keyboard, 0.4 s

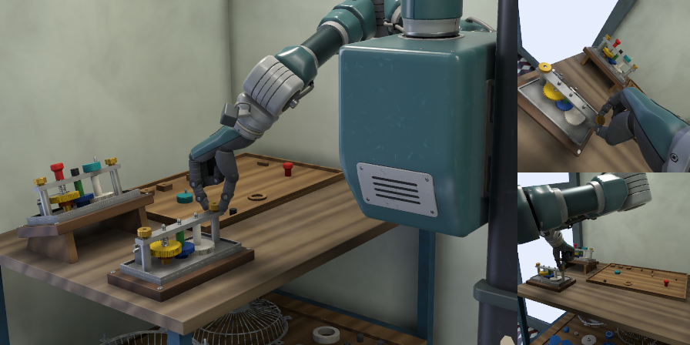R -84 424 1333, 0 100 0, -88 0 48, 5, tips 16 32 124, 19 61 125, 6 44 65, -10 41 57, -21 41 52. Camera 518, -1 27 96, 100 3 0

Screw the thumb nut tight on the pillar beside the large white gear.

> s1 e5 x5 middle 0 1 -2 ring 0 1 -1 little 0 1 -1
